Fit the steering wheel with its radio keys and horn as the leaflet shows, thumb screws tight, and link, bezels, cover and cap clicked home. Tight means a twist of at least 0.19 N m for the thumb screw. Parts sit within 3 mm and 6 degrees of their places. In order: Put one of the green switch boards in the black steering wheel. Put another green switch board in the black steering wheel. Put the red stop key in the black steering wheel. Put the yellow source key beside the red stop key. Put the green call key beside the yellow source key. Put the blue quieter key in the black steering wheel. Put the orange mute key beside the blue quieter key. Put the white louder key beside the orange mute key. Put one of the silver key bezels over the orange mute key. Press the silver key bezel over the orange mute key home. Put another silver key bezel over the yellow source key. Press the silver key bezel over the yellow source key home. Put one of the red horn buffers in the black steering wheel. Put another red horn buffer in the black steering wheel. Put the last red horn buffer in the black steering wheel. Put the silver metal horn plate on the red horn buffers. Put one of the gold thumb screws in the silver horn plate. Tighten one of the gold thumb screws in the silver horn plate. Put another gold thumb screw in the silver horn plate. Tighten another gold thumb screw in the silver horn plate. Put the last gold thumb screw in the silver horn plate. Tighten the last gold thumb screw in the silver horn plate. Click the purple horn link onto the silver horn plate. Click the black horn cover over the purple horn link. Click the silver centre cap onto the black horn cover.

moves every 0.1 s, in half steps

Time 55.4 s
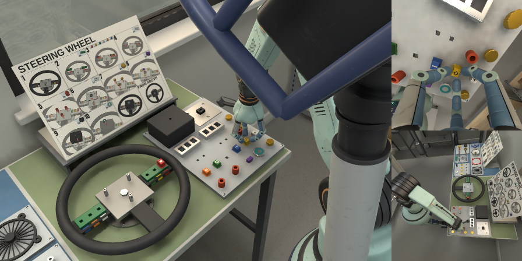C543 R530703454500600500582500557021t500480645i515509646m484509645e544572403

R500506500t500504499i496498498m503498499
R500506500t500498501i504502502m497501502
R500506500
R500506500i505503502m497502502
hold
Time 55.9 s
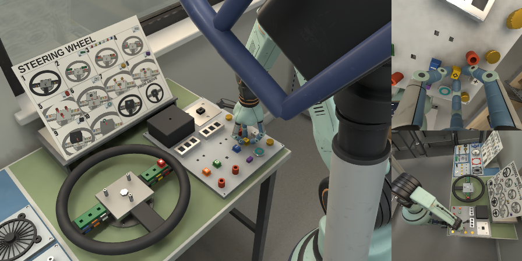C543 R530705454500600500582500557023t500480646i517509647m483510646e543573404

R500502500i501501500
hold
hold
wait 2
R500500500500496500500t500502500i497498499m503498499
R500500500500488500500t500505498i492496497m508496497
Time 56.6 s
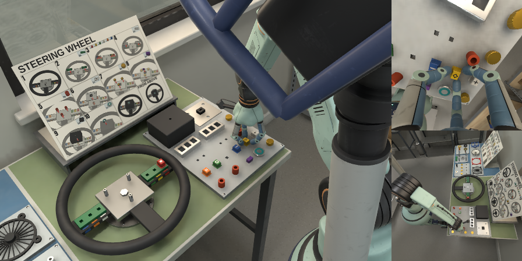C543 R530705454500600500581500558025t500480646i518510647m482510647e543573405

R500500500500482500500t500502500i497498499m503498499
R500500500500480500500t500504499i495497498m506497498
R500500500500486500500t500505498i494496497m506496497
hold
Ri496497498m504497498
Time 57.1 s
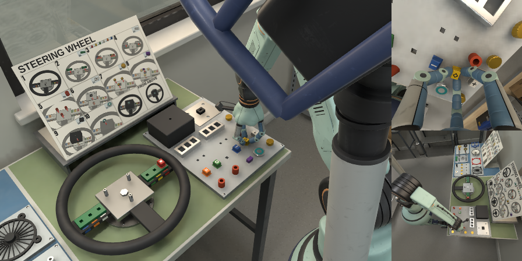C543 R530705454500600500573500568017t500483646i514509645m486508645e543573405

Rt500502499i498498499m502498499
hold
Ri498497499
Rt500503499i497497499m503498499
Ri497496499
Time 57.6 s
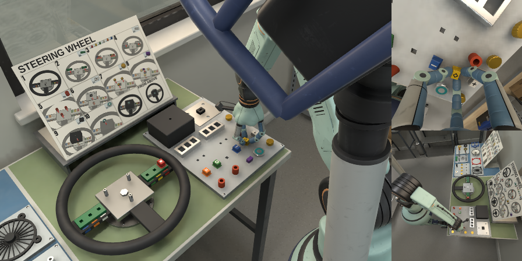C543 R530705455500600500573500568018t500482646i514509646m486508646e543573405

hold
Ri497496498
hold
hold
R500498500t500504499m504497498
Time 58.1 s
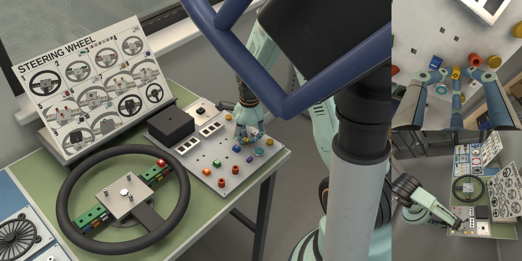C543 R530705455500600500573500568018t500482646i514509646m486508646e543573405

R500494500
R500486500i497496498
R500478500t500504498
R499472499
R497466497t500505498i496496498m502499500
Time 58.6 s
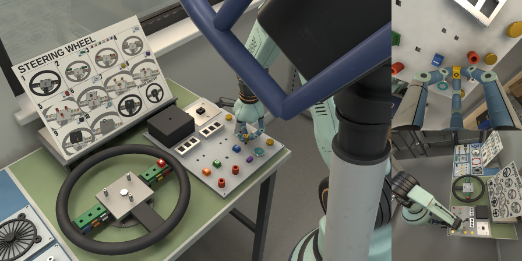C543 R530702454500600500573500568015t500483646i514508645m488507645e544570402

R494456497
R493450496500498500500i496496498
R492444494m502498499
R486440494i495496498
R474448486m503498498
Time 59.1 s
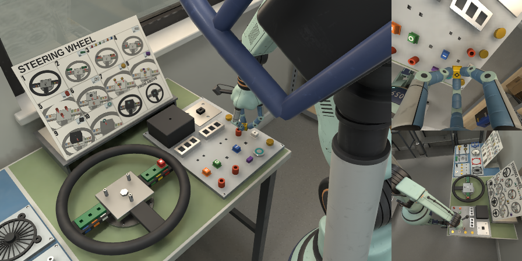C543 R528687453500600500573500569013t500484646i513507645m488507645e546564393

R460464477t500504498i495496497
R440480468t500505498
R428492463
R421500459i495495497
R419502457
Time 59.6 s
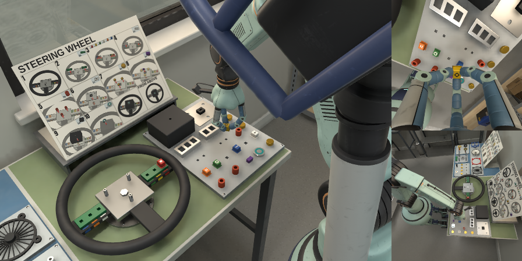C543 R511682445500600500573500569013t500484646i513507645m489507645e543562386

R421500459
R422500460
R421500459
R422500460
R421500459
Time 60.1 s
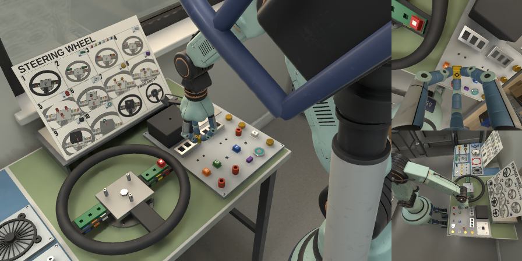C543 R490682433500600500573499569013t500484646i513507645m489507645e535564384

R421500459
R424500459
R426500459
R433500464
R439500469
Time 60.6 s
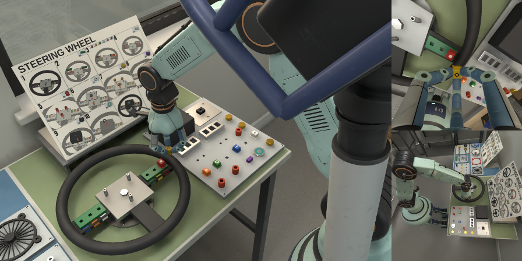C543 R471682423500600500573500569013t500484646i513507645m489507645e526567382

R450506476
R461512479
R476522486
R486526494i494495497m501498500
R494526497
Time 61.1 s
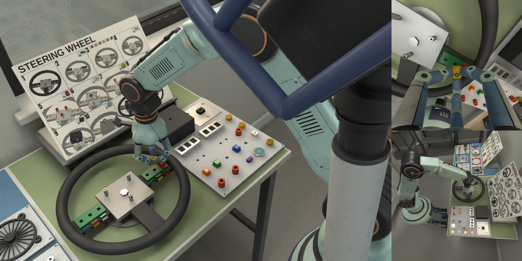C543 R461686418500600500573500569013t500484646i513507645m489507645e520571382

R497524497
R499516499
R500508500
R500504500
hold
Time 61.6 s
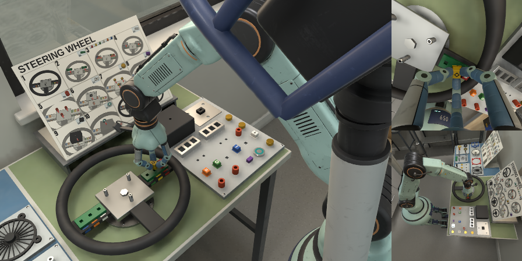C543 R460690417500600500573500569013t500484646i513507645m488506646e519573383

R500500500500498500500
hold
hold
hold
hold
R497500497500508500500
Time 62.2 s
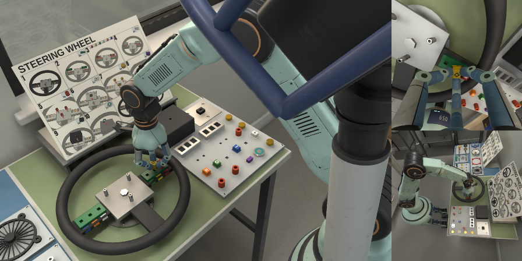C543 R460690417500600500572500569013t500484646i513507645m488506646e519573383

R495500494500516500500
R493500493500522500500
R492500491500524500500
R492500491500524500500
R490500490500526500500
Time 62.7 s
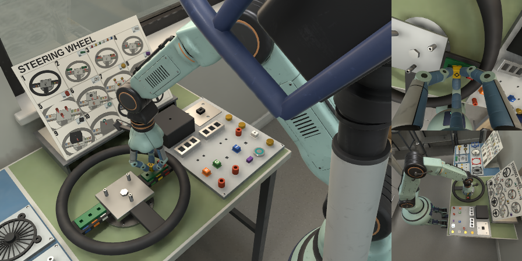C543 R458690415500600500585500552013t500484646i513507645m488506646e518573382

R492500488500526500500
R493500490500526500500
R492500491500526500500
R492500491500524500500
R493500493500518500500
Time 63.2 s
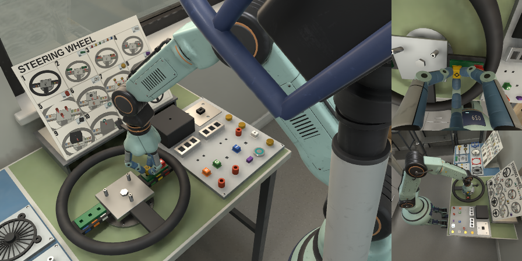C543 R456690413500600500595500531013t500484646i513507645m488506646e517573381

R496500496500512500500
hold
hold
hold
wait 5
R500502500500498500500
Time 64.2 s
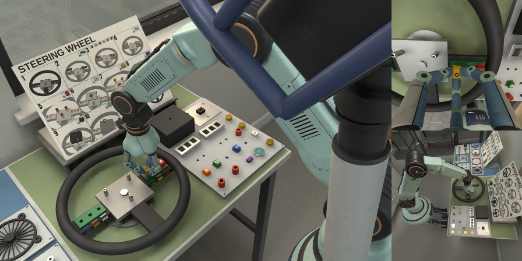C543 R456690412500600500596500527013t500484646i513507645m488506646e516573381

R500504500
R500506500
R500506500
R500504500
R501504499t501506497i494494496m502500499
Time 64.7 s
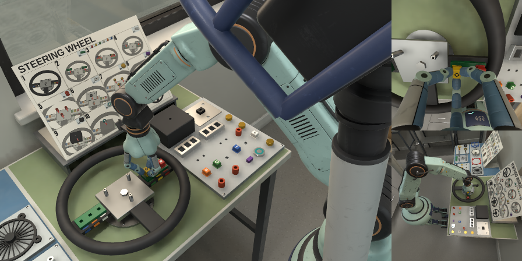C543 R456691412500600500596500528013t500484646i513507645m488506646e516574381

R501506499
R500506500
R500506500
R500506500t501505498m502499499
R500506500
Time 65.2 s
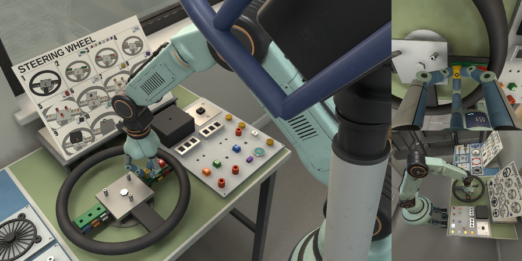C543 R456692412500600500596500528013t500485645i513507645m488507645e515574381

hold
hold
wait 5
Rt500503499i497497499m501499500
Rt500501500i499500500m501500500
Rt500498500i502501500m498501500
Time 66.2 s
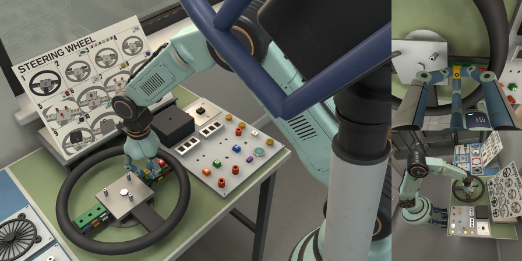C543 R456693412500600500596500528014t500484646i513507646m488507646e515574382

Rt500496500i504502500m496502500
Rt500492500i507504500m491505500
Rt500491501i507504501m492505501
Rt500495501
Rm497502501
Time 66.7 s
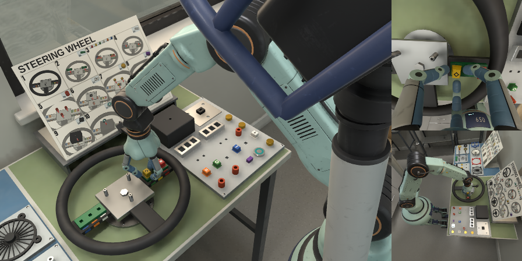C543 R456693412500600500596500528032t500475647i520511646m480512646e515575382

hold
hold
R500500500500490500500
R500500500500482500500
R497500500500474500500
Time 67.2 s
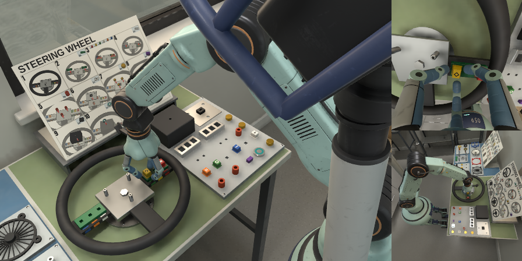C543 R456693412500600500594500534033t500475647i521512647m479512647e515575382

R497502500500470500500
R497502500500468500500
R497500500500468500500
R497500500500470500500
R497500500500470500500
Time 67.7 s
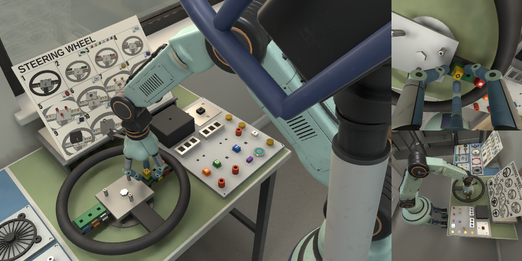C543 R455693412500600500578500562033t500475647i521512647m479512647e515575382

R497500500500478500500
R497500500500486500500
hold
hold
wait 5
Rt500506500i496498500m504497500
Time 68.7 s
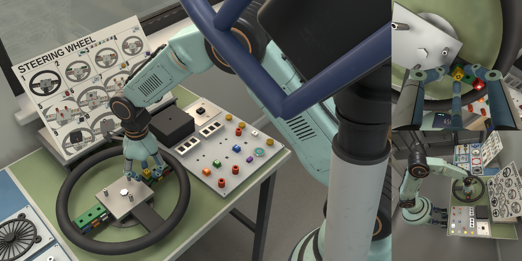C543 R454693412500600500572500569033t500475647i521512647m479512647e514575382

hold
Rt500506500i495498500m504497500
Rt500506500i495498500m504498500
Rt500506500i496498500m504498500
Rt500506500i500500499m501500500
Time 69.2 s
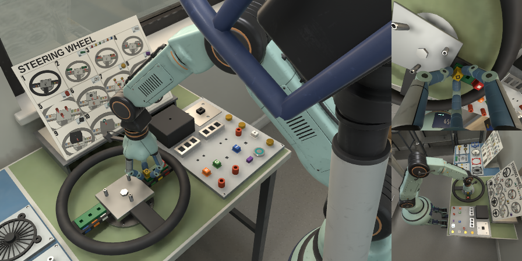C543 R454693412500600500572500569021t500483647i517510647m483509647e514575382

Rt500506500i500500499
Rt500506499
Rt500501499i498499499m503499499
Rt500503498i493496498m508496497
Rt500505497i490495496m511494495
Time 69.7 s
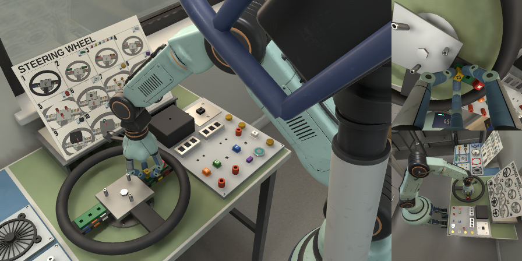C543 R454693412500600500572500569017t500489646i517509646m484509647e514575382

hold
Rm509496496
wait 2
R500498500
R500494500
R500490500
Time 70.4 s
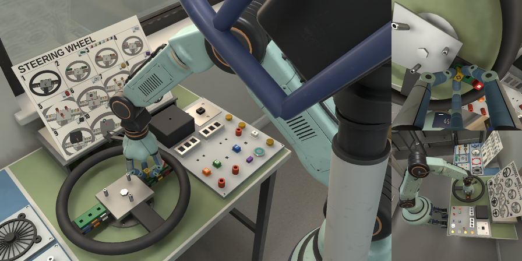C543 R454693412500600500573500569015t500489646i516508646m485508647e515575381

R500488500
R501486501
R501486501
R504490504i490497496
R508496509
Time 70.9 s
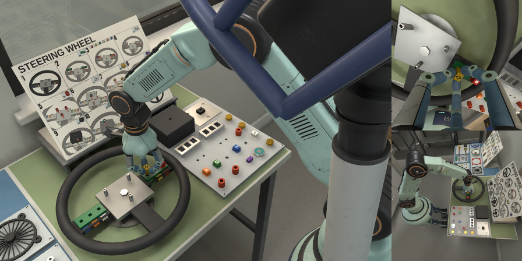C543 R455689412500600500572500569015t500490646i516508646m485508647e516574381

R512498510
R512498510
R511500512
R511502512
R511502509
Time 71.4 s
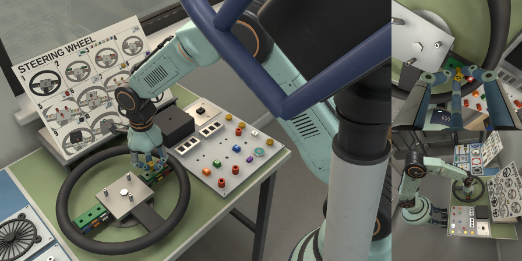C543 R458689415500600500572500569015t500490646i516509646m485508647e518573382

R510500507
R505502506
R501504501
R500504500
R500502500
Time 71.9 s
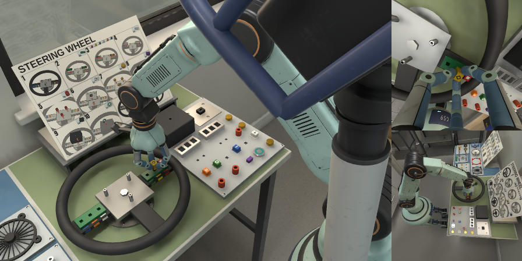C543 R459690417500600500573500569015t500490646i516509646m485508647e518573383

hold
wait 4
R499500499501498499500
R499502499503496494500
R499502499504496493500t500504498i489497495m510497496
R499502499503498494500
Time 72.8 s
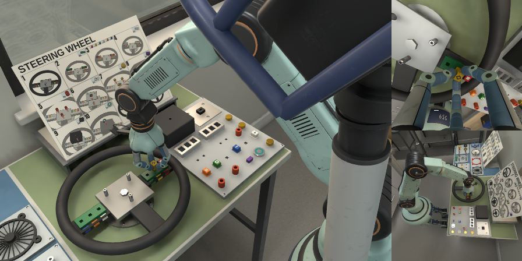C543 R459690417503600501571497570015t500490646i516509646m485508647e517574382

R500502500
R499504501501500499500
R499506501
R500506500
R500504500
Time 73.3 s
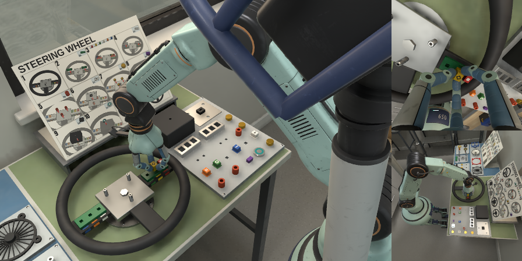C543 R459691417505600503571494571015t500490646i516509646m484508647e516574382

R500504500
R500506500
hold
R500504500
R500506500
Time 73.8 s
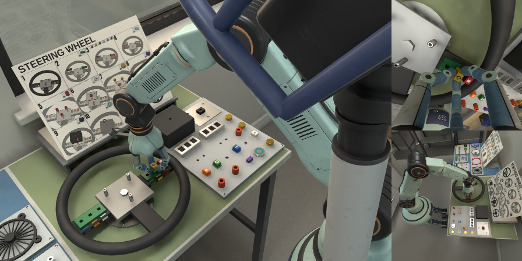C543 R459692417505600503571494571015t500490646i516509646m484508647e515575383

R500506500
R500504500
hold
hold
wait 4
Rt500503499i490497496m511498496
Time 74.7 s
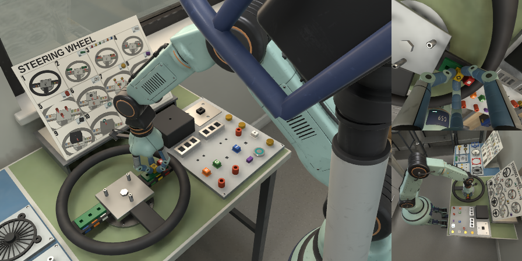C543 R459693416505600503571494571015t500490646i516509646m484508647e515575383

hold
hold
Rt500501499i495498498m505499498
Rt500500499i499500500m500499500
Rt500498500i502501500m498501500
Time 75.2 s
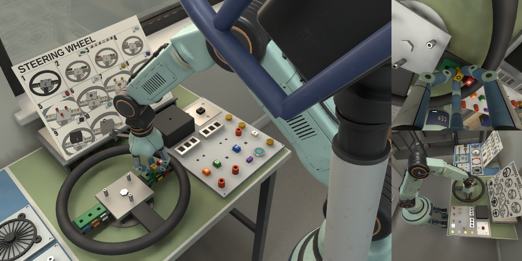C543 R459693416505600503571494571016t500489646i516509647m484509647e515575383

Rt500496500i503502500m496502500
Rt500488500i507504499m494504499
Ri506504500
Rt500493500i502502500m499502500
Ri498500500m501500500
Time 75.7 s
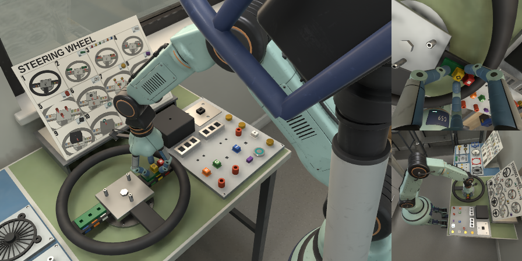C543 R459693417505600503571494571033t500477646i522513646m478512647e515575383

hold
Ri498499500
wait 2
R500498500
R500492500
R500480500
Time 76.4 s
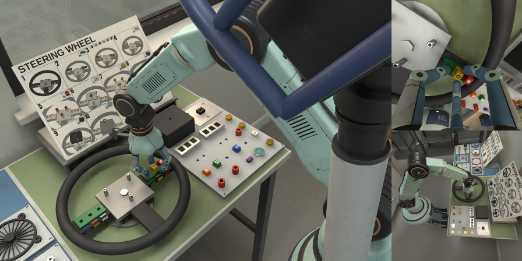C543 R459692417505600503571494571030t500477646i520512646m480512646e515575383

R503470500
R507462502
R517462506
R539472513499500501500
R561488522497502503500
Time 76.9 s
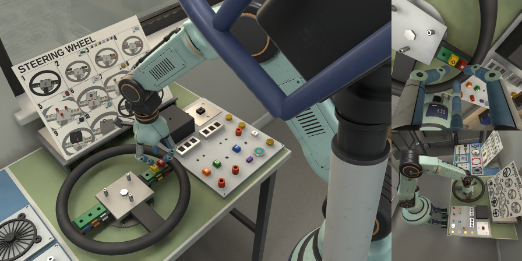C543 R465684419504600503571496571030t500477646i520512646m480512646e521570381

R576498525
R580502527499502501500
R584502526
R584502526499500501500
R584504526499500501500
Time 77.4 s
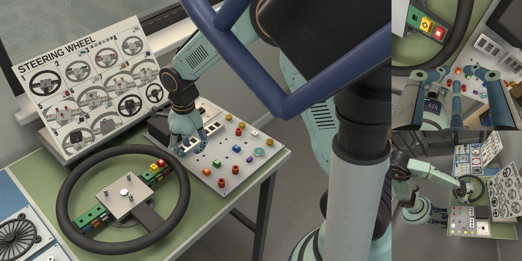C543 R487684426501600501572498570030t500477646i520512646m480512646e533564381

R583508524499502501500
R573518522499502501500
R559532519
R542546513500500500500
R527554508
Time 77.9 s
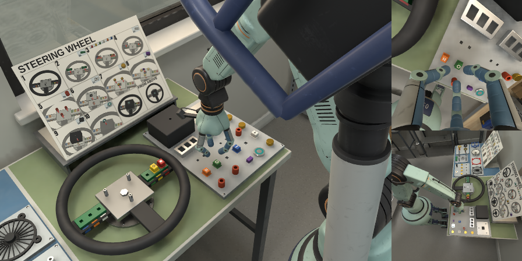C543 R503692430500600500572500569030t500477646i520512646m480512646e538563385

R517550506
R513540505
R510526502
R506516500
hold
